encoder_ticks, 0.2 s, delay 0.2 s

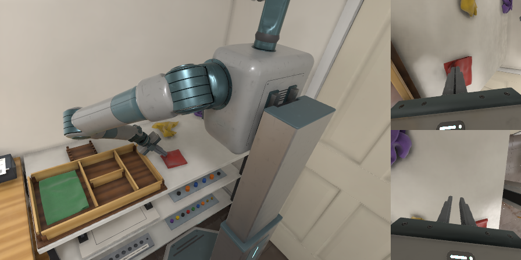R joints 59 45 -79 80 84 -81 -37, 579 -325 121, -22 13 -97, -91 33 26, 22. L joints 56 33 -107 87 107 -25 -157, 489 35 23, -8 -67 -74, -8 -74 67, 2. Torso joints 930. Base. Camera -319 550 855, 62 -56 -56, -60 -79 12
2719,2562,1144,2959,3006,1126,1628,22,2686,2425,835,3034,3263,1759,257,2,930,0,0,2048

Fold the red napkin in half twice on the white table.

2719,2562,1144,2959,3005,1125,1629,22,2682,2431,842,3029,3273,1751,240,0,930,0,0,2048
